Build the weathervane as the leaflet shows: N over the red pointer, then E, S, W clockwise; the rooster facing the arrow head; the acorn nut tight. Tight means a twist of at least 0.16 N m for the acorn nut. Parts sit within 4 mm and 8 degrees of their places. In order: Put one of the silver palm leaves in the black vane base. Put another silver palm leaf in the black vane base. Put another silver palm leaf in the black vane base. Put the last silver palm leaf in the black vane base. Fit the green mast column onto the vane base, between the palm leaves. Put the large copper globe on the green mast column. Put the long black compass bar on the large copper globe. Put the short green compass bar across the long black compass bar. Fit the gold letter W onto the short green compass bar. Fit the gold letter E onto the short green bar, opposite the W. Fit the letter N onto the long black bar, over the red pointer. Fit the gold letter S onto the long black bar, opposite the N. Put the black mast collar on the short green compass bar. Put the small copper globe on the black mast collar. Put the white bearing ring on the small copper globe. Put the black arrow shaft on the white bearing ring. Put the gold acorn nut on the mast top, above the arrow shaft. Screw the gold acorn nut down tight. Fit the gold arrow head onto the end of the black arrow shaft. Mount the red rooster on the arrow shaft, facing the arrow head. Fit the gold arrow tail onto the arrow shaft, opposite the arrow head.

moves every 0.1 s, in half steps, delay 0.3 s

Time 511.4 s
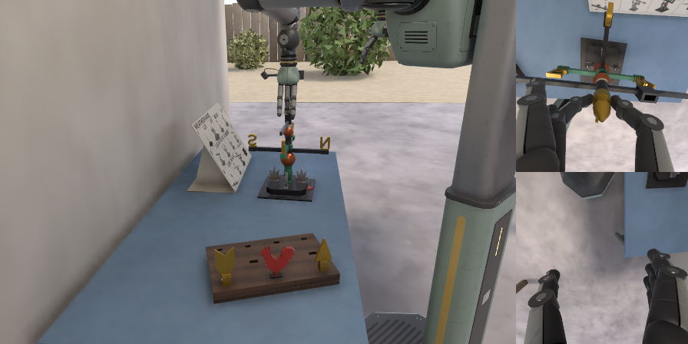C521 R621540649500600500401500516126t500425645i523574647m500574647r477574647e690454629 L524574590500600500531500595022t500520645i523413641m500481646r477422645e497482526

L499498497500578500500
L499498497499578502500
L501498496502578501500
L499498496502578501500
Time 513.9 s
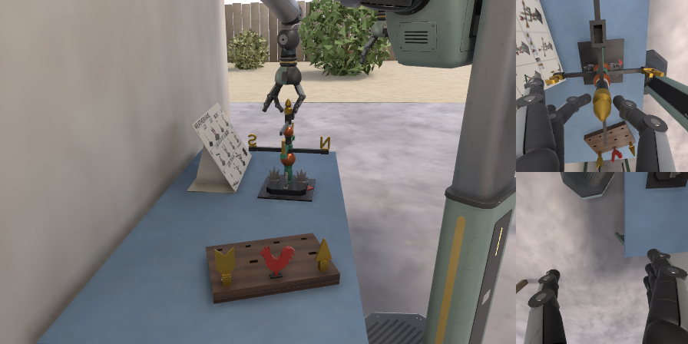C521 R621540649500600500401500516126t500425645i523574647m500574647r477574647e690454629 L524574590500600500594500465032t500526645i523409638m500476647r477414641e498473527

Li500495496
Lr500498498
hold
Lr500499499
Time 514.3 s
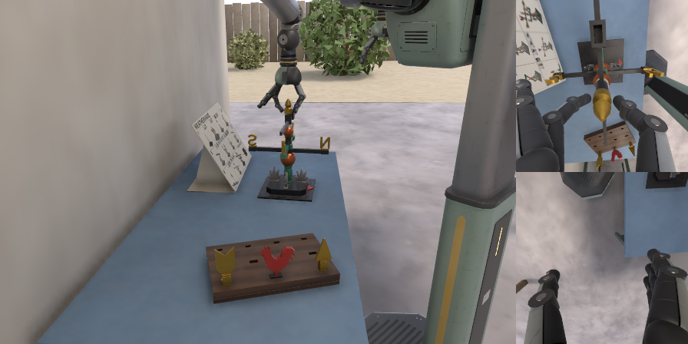C521 R621540649500600500401500516126t500425645i523574647m500574647r477574647e690454629 L524574590500600500594500465032t500526645i523399631m500476647r477399631e498473527

Lr500497497
Lr500497497
hold
Lr500497497
hold
L501500498500484500500
L501500498500458500500
L501498498500444500500
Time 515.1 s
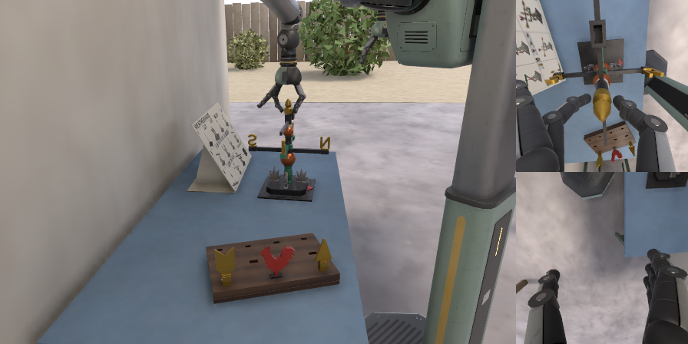C521 R621540649500600500401500516126t500425645i523574647m500574647r477574647e690454629 L524574590500600500594500465032t500526645i523397629m500476647r477400631e498473527

L499498497500438500500
L499498496500438500500
L499498496500440500500
L501500496501440498500
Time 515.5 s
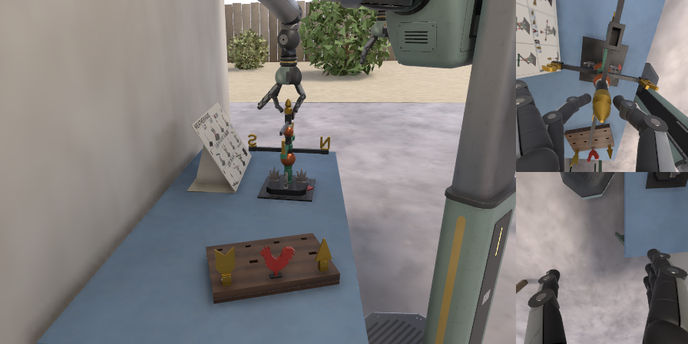C521 R621540649500600500401500516126t500425645i523574647m500574647r477574647e690454629 L524574591500600500600500503032t500526645i523397629m500476647r477400631e498476527

L501500496502440501500
L499498497500440500500
L501498498500440500500
L501498496500440500500
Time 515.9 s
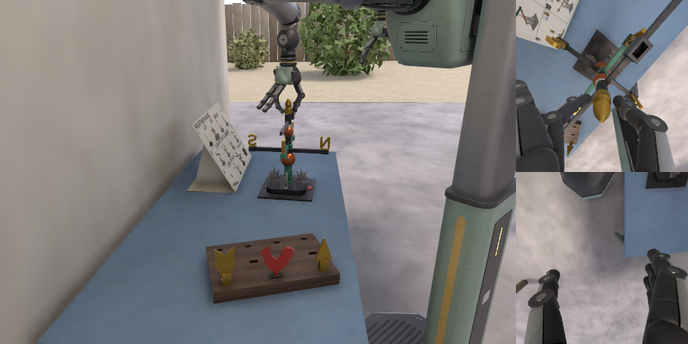C521 R621540649500600500401500516126t500425645i523574647m500574647r477574647e690454629 L524574590500600500588500547032t500526645i523397629m500476647r477400631e497479526

L501498498500440500500
L499500496500440500500
L499500496500440500500
L499498497501440498500
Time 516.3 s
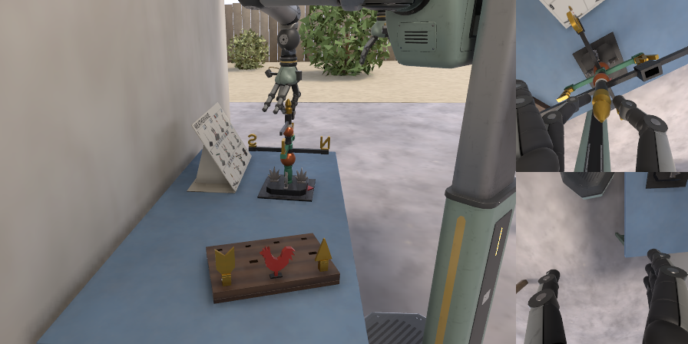C521 R621540649500600500401500516126t500425645i523574647m500574647r477574647e690454629 L524574591500600500558500582032t500526645i523397629m500476647r477400631e497482526

L501498498501440498500
L501498496500440500500
L501498496500440500500
L499498496500438500500
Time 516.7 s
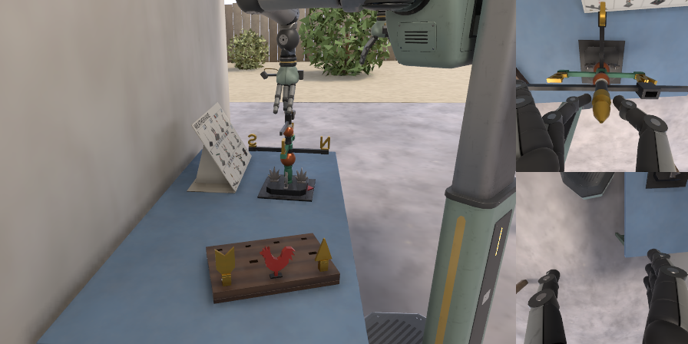C521 R621540649500600500401500516126t500425645i523574647m500574647r477574647e690454629 L524574591501600500515499599032t500526645i523397629m500476647r477400631e496485525

L499500496500438500500
L501498498500440500500
L501498498500438500500
L501498496500440500500
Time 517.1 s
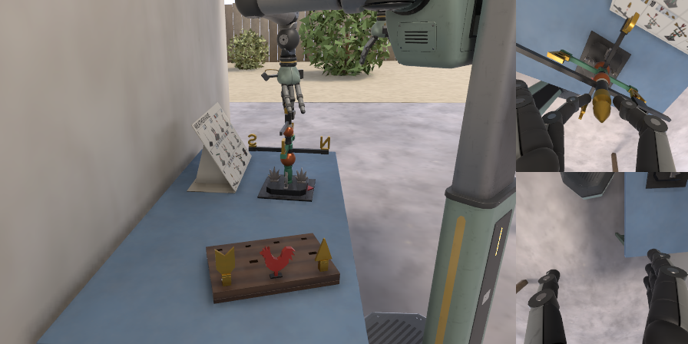C521 R621540649500600500401500516126t500425645i523574647m500574647r477574647e690454629 L524574590501600501470500595032t500526645i523397629m500476647r477400631e496487525

L499500496500440500500
L499500496500438500500
L499498496500438500500
L501498496500442500500
